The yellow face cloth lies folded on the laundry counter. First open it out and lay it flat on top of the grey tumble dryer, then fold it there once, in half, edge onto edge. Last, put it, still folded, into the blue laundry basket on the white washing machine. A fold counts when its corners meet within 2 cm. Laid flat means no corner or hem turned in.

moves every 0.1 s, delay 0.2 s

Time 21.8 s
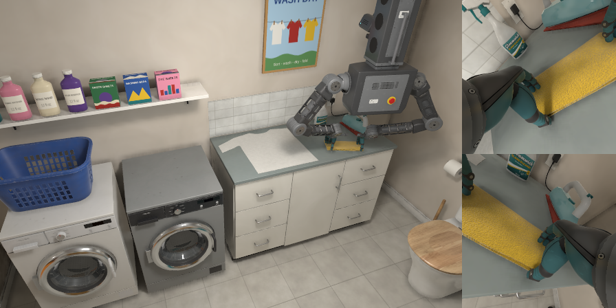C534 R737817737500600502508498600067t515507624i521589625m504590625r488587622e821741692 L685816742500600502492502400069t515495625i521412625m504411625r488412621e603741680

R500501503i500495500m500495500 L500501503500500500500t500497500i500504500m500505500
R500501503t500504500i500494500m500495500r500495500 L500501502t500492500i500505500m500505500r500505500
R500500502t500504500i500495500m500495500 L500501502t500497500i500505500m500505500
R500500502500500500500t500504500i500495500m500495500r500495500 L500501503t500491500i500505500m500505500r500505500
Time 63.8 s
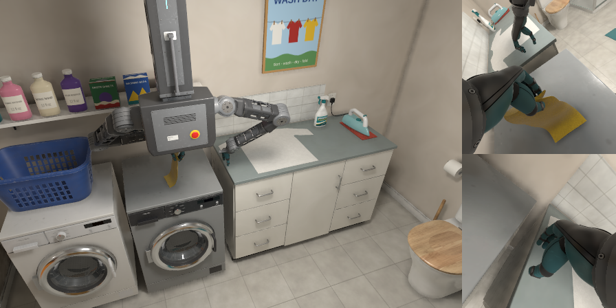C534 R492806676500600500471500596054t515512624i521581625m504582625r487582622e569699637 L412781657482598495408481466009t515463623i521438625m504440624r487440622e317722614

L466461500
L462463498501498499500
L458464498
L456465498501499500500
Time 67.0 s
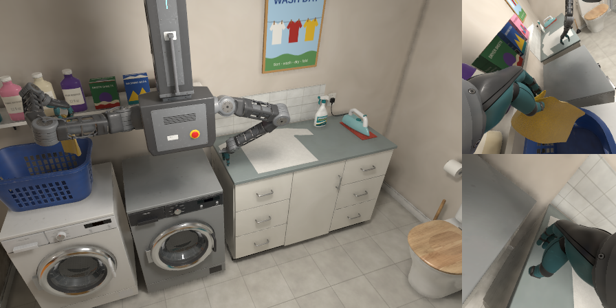C534 R492806676500600500471500596054t515512624i521581625m504582625r487582622e569699637 L280697625499600510422505438009t514463623i521438625m504440624r487441623e308664536

hold
hold
hold
hold
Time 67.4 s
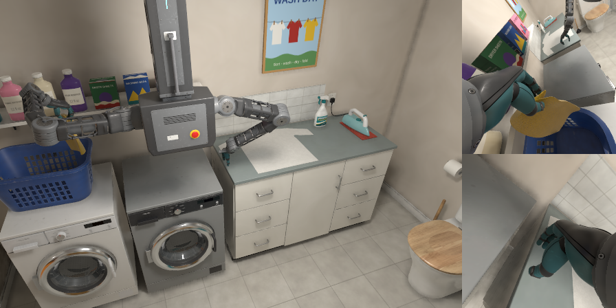C534 R492806676500600500471500596054t515512624i521581625m504582625r487582622e569699637 L281697625499600509422505438009t514463623i521438625m504440624r487441623e308664536

B500502500
B500512501
B499526503
B498540504
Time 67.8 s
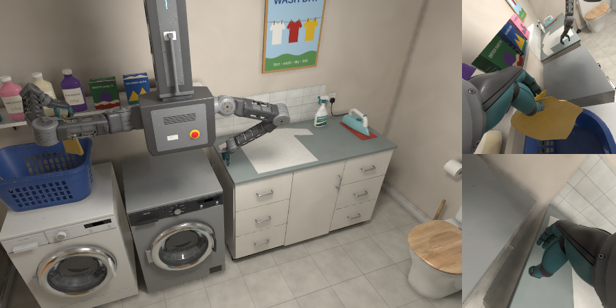C534 R491805676500600500471500596054t515512624i521581625m504582625r487582622e567699637 L280698624499600509422505438009t514463623i521438625m504440624r487441623e306664535

B499551505
B499559506
B498563507
B498563507
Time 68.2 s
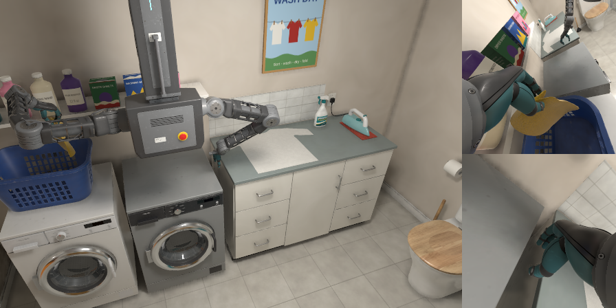C534 R471805670500600500469500595054t515512624i521581625m504582625r487582622e548699632 L260697616499600509423505437009t514463623i521438625m504440624r487441623e288664527

B500559506
B500551505
R501500501 B499540504
B500527503
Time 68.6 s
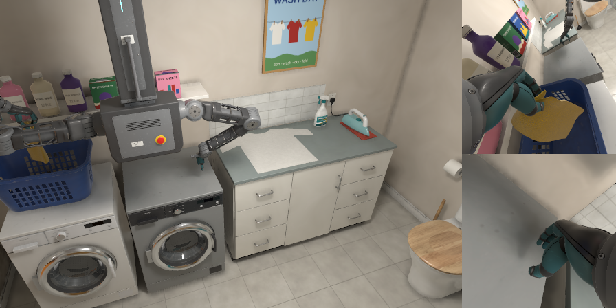C534 R448806664500600500468500595054t515512624i521581625m504582625r487582622e528699628 L238697606499600509424505436009t514463623i521438625m504440624r487441623e271664519

B501513501
hold
hold
L500500500m501502499
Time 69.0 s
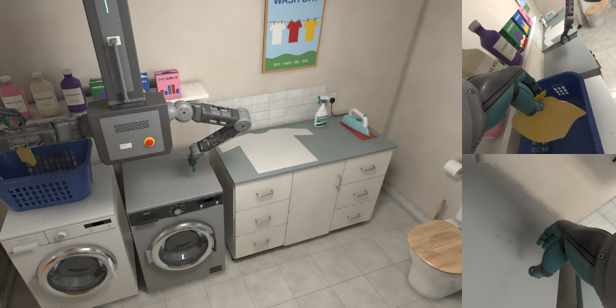C534 R438806661500600500467500594054t515512624i521581625m504582625r487582622e516699625 L228697602499600509424505435009t514463623i521438625m504440624r487441623e259664514

hold
hold
Lt502490497
hold
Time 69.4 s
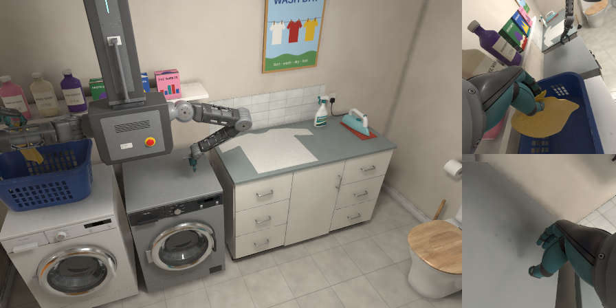C534 R438806661500600500467500594054t515512624i521581625m504582625r487582622e516699625 L229697602499600509424505435009t514463623i521438625m504440624r487441623e259664514

hold
hold
Li500508497
Lr500503499
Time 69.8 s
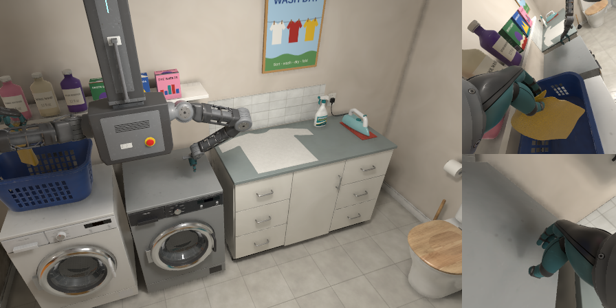C534 R438806661500600500467500594054t515512624i521581625m504582625r487582622e516699625 L229697602499600509424505435009t514463623i521438625m504440624r487441623e259664514

hold
Lm500503500
hold
hold
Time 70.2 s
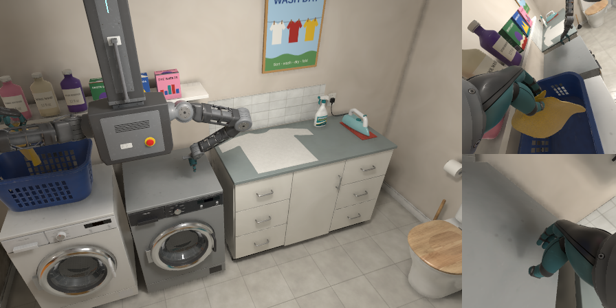C534 R438806661500600500467500594054t515512624i521581625m504582625r487582622e516699625 L229697602499600509424505435008t514462623i521439625m505440624r487441623e259664514

hold
hold
hold
hold
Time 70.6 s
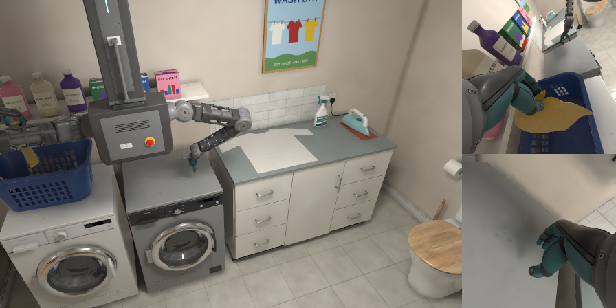C534 R438806661500600500467500594054t515512624i521581625m504582625r487582622e516699625 L229697602499600509424505435008t514462623i521440625m505440625r487443622e259664514

hold
hold
hold
hold
